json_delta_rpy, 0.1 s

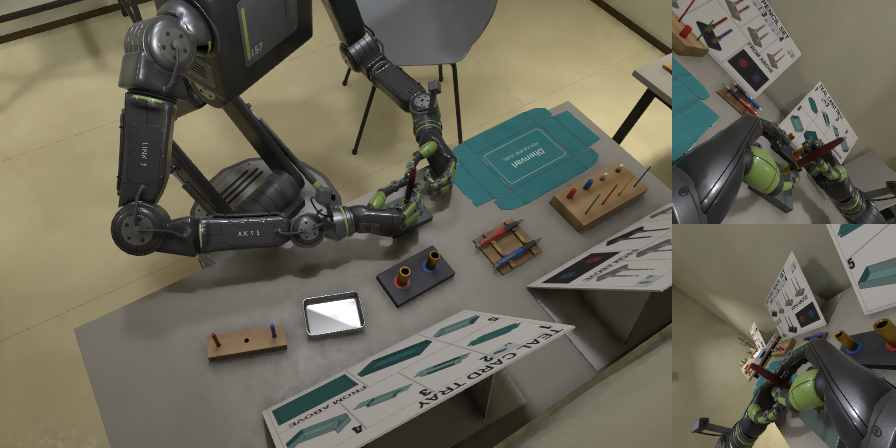R 489 -56 852, 0 100 0, 100 0 0, 14, tips 15 32 125, 24 60 126, 6 62 125, -10 40 66, -21 39 60. L 489 0 818, 0 -100 0, -100 0 0, 40, tips 15 -19 125, 24 -74 125, 6 -74 126, -10 -40 66, -21 -39 60. Base. Camera 714 -633 1640, -31 45 -84, 80 60 3

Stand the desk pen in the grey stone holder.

{"right": {"grip": 0.00, "index": {"index_x": 0.0, "index_y": -1.6, "index_z": 0.1}, "middle": {"middle_x": 0.0, "middle_y": -1.0, "middle_z": -0.1}}}
